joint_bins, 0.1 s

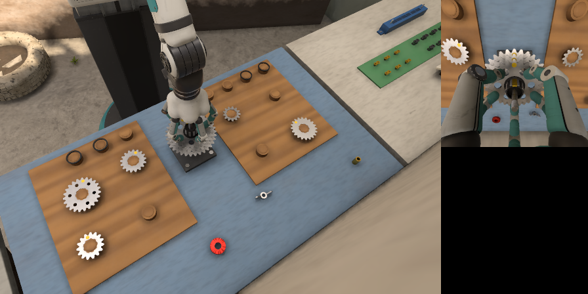R joints -12 37 111 0 32 -38, 545 109 131, 1 0 -100, 64 77 1, 63, tips 0 -40 147, 37 -12 147, 23 32 146, -23 32 147, -37 -12 146. Torso joints 805. Base. Camera 942 21 770, -43 20 -88, 33 94 5

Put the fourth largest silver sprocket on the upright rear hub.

129 121 128 128 136 127 132 128 125 128 131 127 128 130 130 128 126 130 128 125 127 128 128 128 128 128
